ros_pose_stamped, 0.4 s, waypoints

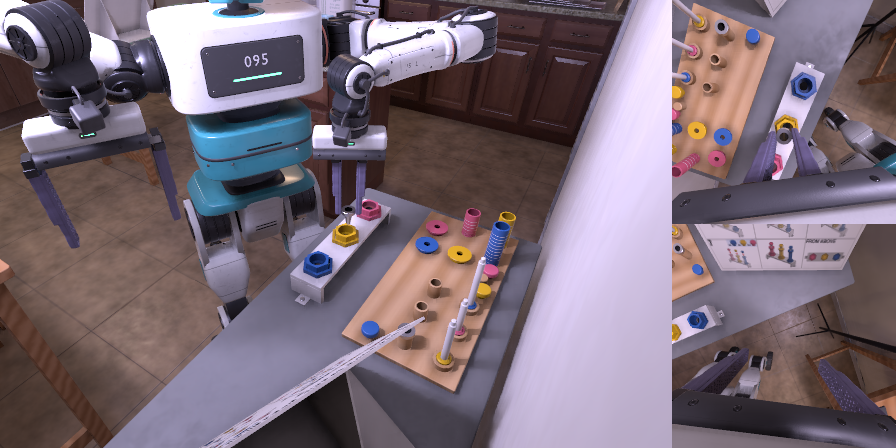R 393 -299 247, 0 0 -100, 0 -100 0, 128. L 371 88 132, 1 0 -100, -49 -87 0, 29. Base. Camera 960 -245 626, -69 36 -62, 46 89 0
right_pose: {position: {x: 0.3927, y: -0.2990, z: 0.2473}, orientation: {x: -1.000, y: 0.001, z: 0.000, w: 0.000}}
right_gripper: {position: 0.1280}
left_pose: {position: {x: 0.3708, y: 0.0878, z: 0.1323}, orientation: {x: -0.967, y: 0.253, z: -0.005, w: 0.001}}
left_gripper: {position: 0.0286}
base: {forward: 0.0000, left: 0.0000, turn_left: 0.000}

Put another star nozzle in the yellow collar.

right_pose: {position: {x: 0.3929, y: -0.2990, z: 0.2471}, orientation: {x: -1.000, y: 0.001, z: 0.000, w: 0.000}}
left_pose: {position: {x: 0.3638, y: 0.0862, z: 0.1194}, orientation: {x: -0.967, y: 0.254, z: -0.001, w: -0.001}}
left_gripper: {position: 0.0189}
base: {forward: -0.0001, left: 0.0000, turn_left: 0.000}
